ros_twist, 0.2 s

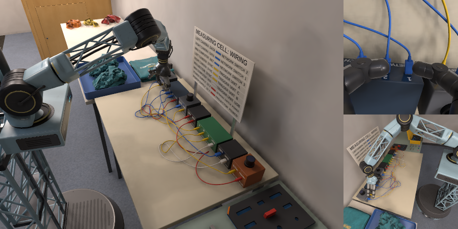R 671 477 83, -4 4 -100, -28 96 5, 32, tips 0 -28 158, 30 124 157, 0 27 161, -30 123 159. Base. Camera 413 -843 909, 19 76 -62, 97 -23 1

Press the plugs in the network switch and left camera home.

twist: {linear: {x: -0.016, y: 0.075, z: -0.028}, angular: {x: 0.00, y: 0.00, z: 0.00}}
gripper: {position: 0.032}
thumb: {thumb_x: 0.000, thumb_y: 0.000, thumb_z: 0.000}
index: {index_x: 0.000, index_y: 0.000, index_z: 0.000}
middle: {middle_x: 0.000, middle_y: 0.000, middle_z: 0.000}
ring: {ring_x: 0.000, ring_y: 0.000, ring_z: 0.000}
cmd_vel: {linear: {x: 0.000, y: 0.000}, angular: {z: 0.00}}
